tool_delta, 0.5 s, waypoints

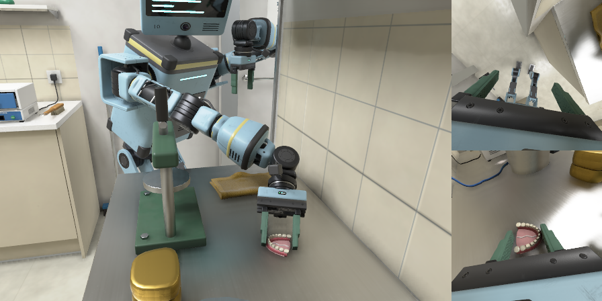R 119 422 544, -15 52 -84, -98 0 18, 55. L 66 200 1180, 0 100 0, -54 0 -84, 110. Camera 436, 0 36 93, 100 -1 0

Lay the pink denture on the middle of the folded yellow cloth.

R523495445494497506498 L500500500
